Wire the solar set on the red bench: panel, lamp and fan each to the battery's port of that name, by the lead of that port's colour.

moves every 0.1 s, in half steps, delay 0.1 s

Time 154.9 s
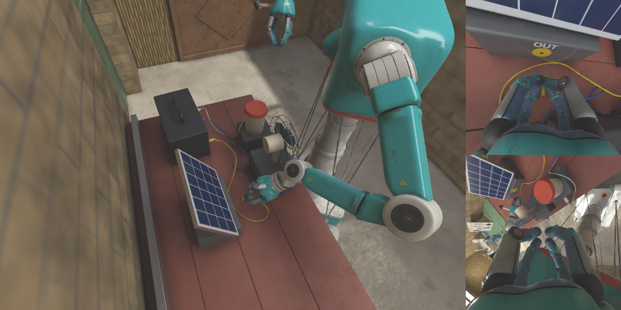C554 R536615452487584447590531529013t500486623i513500623m500513623r486500623e562573550 L511696349432573498431437535002t500502620i506500623m500487621r487500621e595629304

hold
L494498494498500500500
L479502487
L471502486
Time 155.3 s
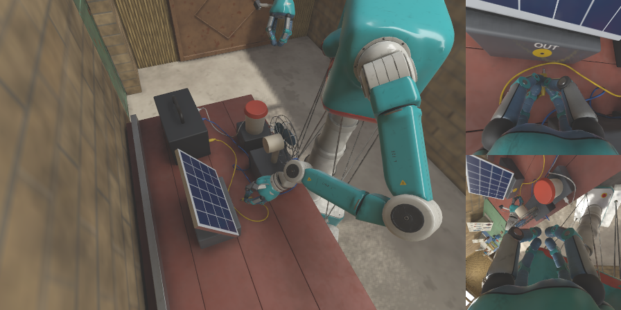C554 R536615452487584447591531529013t500486623i513500623m500513623r486500623e562573550 L510697348432573497431437536002t500502620i506500623m500487621r487500621e593629304

L473500490
L481498493
L490496495
L494496496
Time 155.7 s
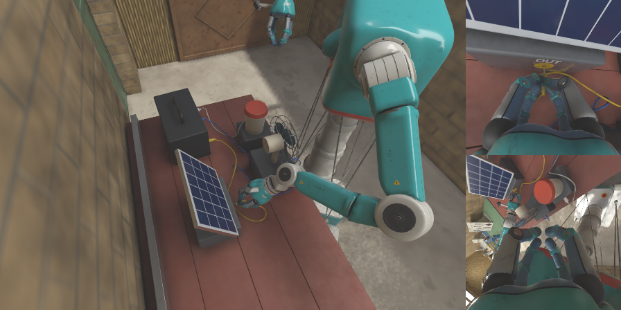C554 R536615452487584447591531529013t500486623i513500623m500513623r486500623e562573550 L505698346432573497431437536002t500502620i506500623m500487621r487500621e590628303

L494498498
L494498498
L496498498
L496498498t500481485i467500470m500529477r529500477
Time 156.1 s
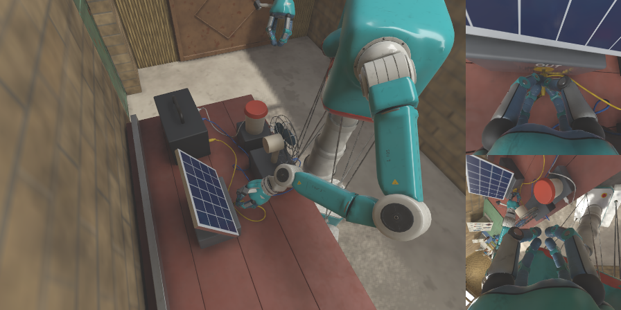C554 R536615452487584447591531529013t500486623i513500623m500513623r486500623e562573550 L504698346432573497431437536002t500502620i506500623m500487621r487500621e589628303

Lt500479482i464500465m500532473r532500473
Lt500477480i462500460m500535469r535500469
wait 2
L494498496
L490498497
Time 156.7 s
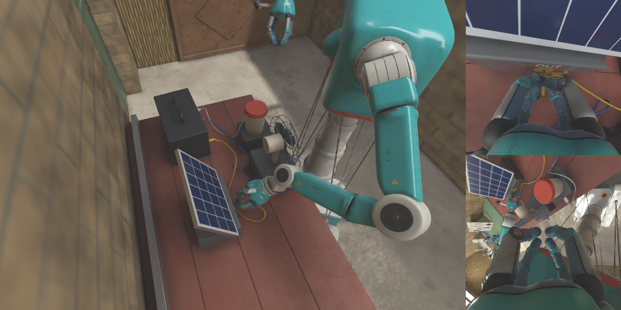C554 R536615452487584447590531529013t500486623i513500623m500513623r486500623e562573550 L503698346432573497431437536001t500502620i506500623m500487621r487500621e589628303

L488498495
L486498495
L481498493e492506505
L480498493
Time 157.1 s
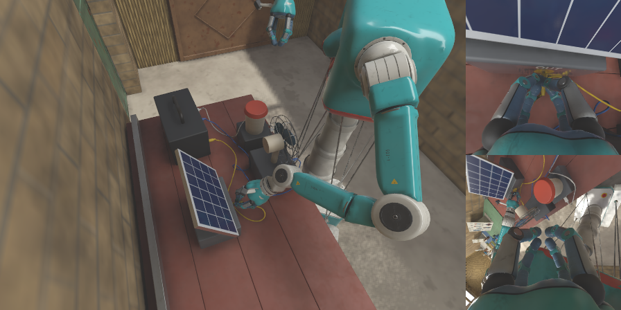C554 R536615452487584447590532529013t500486623i513500623m500513623r486500623e562573550 L503698346432573497431437536001t500502620i506500623m500487621r487500621e588628303

L484500495
L486500495
hold
hold
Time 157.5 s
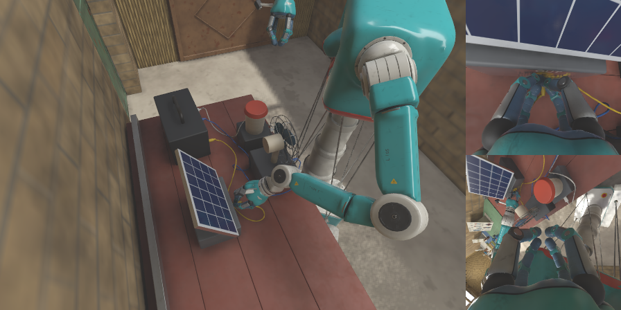C554 R537615452487584447590532529013t500486623i513500623m500513623r486500623e562573550 L502698345432573497431437536001t500502620i506500623m500487621r487500621e587628304

L492500497t500480483i465500466m500532473r532500473
L496500498t500494493i482500484m500519487r519500487
L500500500t500511502i505500498m500500499r500500499
L502498500t500518504i514500501m500492502r493500502
L504498502t500516504m500491502r492500502
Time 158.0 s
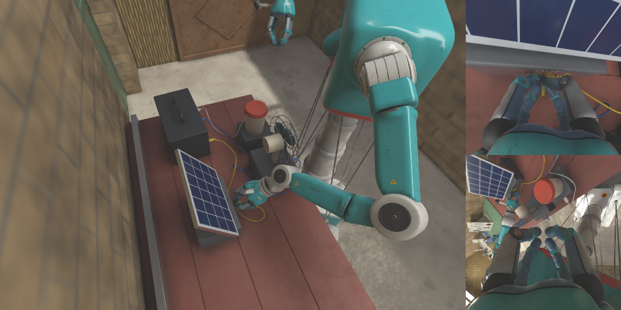C554 R536615452487584447591531529013t500486623i513500623m500513623r486500623e562573550 L502698345432573497431437536007t500507620i508500621m500487621r486500621e588629304

L508498501i511500502m500491502r492500502
L510492503t500505501m500495502r494500502
L514482503t500505500i505500500m500497500r496500500
L522468502t500512500i512500500m500490500r490500500
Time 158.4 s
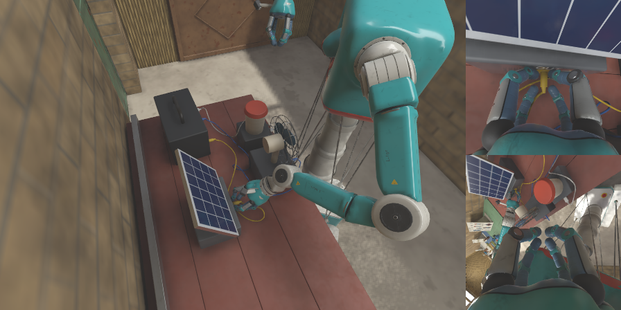C554 R536615452487584447591531529013t500486623i513500623m500513623r486500623e562573550 L503697346432573497431437536029t500520623i520500623m500478624r478500624e589628303

L530454502t500504500i504500500m500498500r498500500
L536444504t500509500i510500500m500491500r491500500
L533440508502500500500t500514500i515500500m500486500r486500500e521460487
L496454534514502501500t500515500i516500500m500485500r485500500
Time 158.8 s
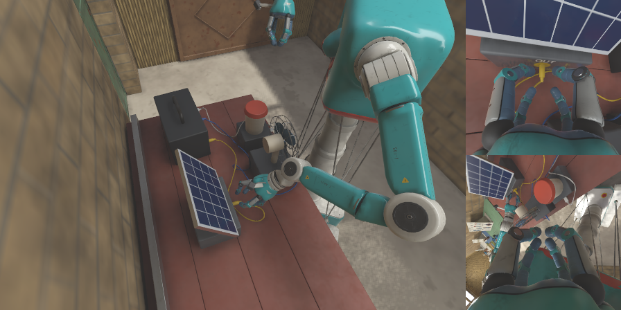C554 R536615452487584447591531529013t500486623i513500623m500513623r486500623e562573550 L510687347432573497431437536044t500529623i528500623m500471624r471500624e594619300

L454470561528504502500
L433472577534506502500
L432464585534508500500e431522511
L440456586532510500500i501500500e431520515
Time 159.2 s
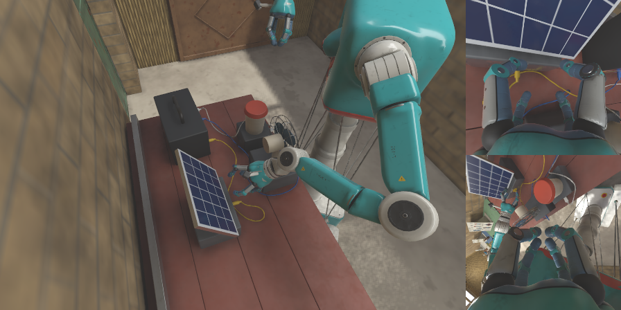C554 R536615452488584447591531529013t500486623i513500623m500513623r486500623e562573550 L500680361431571514433430525070t500542623i542500623m500459624r459500624e582623302

L448450588530512500500e431516517
L454444589526512498500e427510519
L460440593522514495500e421506523
L470438592516518493500e420500526
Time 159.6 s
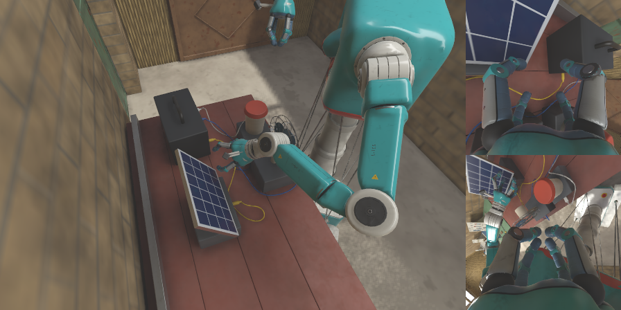C554 R536615452487584447591531529013t500486623i513500623m500513623r486500623e562573550 L489670381434567534433427515071t500542623i542500623m500458624r458500624e566626306

L478436592510518493500
L488434593501520490500
L497432596493522484500
L503430596485518479500e383486574
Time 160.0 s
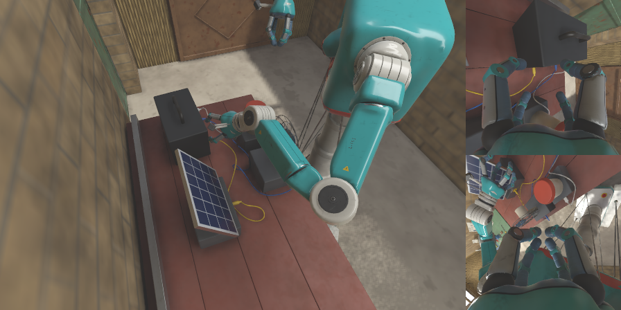C554 R536615452487584447591531529013t500486623i513500623m500513623r486500623e562573550 L485657401445570546431431522071t500542623i542500623m500458624r458500624e545624315

L504428594478512477500
L500422590480504477500
L496420584489498479500
L495430573497494484500
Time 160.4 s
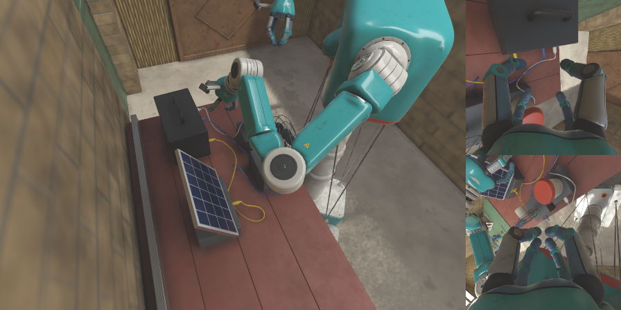C554 R536615452487584447591531529013t500486623i513500623m500513623r486500623e562573550 L485642421461583539422447535071t500542623i542500623m500458624r458500624e521619337

L496444554501494490500
L498468528502496494500
L501486508
hold
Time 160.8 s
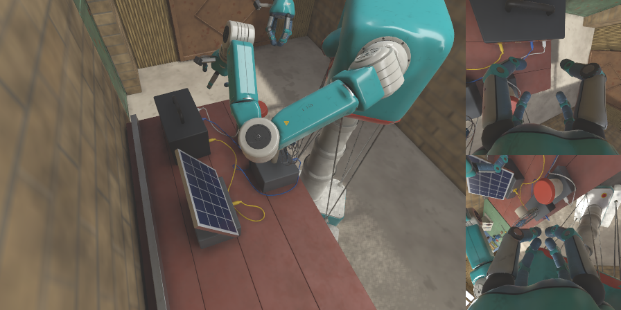C554 R536615452487584447591531529013t500486623i513500623m500513623r486500623e562573550 L484633431466586537417454532071t500542623i542500623m500458624r458500624e515616346

hold
hold
hold
hold
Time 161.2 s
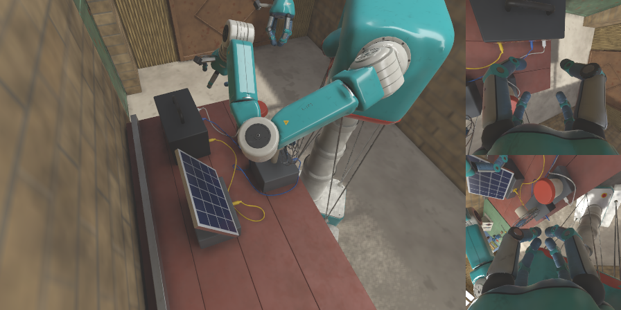C554 R536615452487584447591531529013t500486623i513500623m500513623r486500623e562573550 L484633431466586537417453532071t500542623i542500623m500458624r458500624e515616346

L502496500
hold
hold
hold
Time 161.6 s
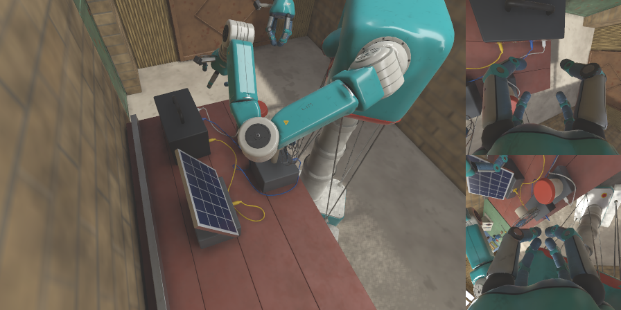C554 R536615452487584447591531529013t500486623i513500623m500513623r486500623e562573550 L484633431466586537417453532071t500542623i542500623m500458624r458500624e515616346

hold
hold
hold
hold
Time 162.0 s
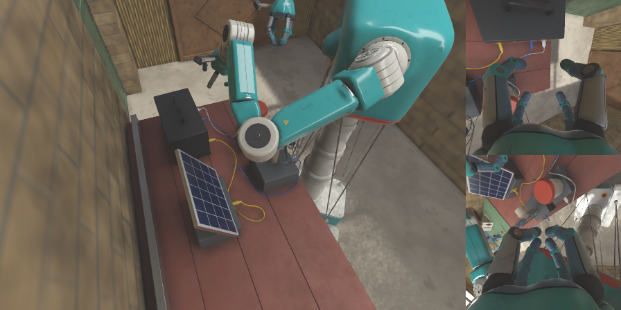C554 R536615452487584447591531529013t500486623i513500623m500513623r486500623e562573550 L484633431466586537417453532071t500542623i542500623m500458624r458500624e515616346

done
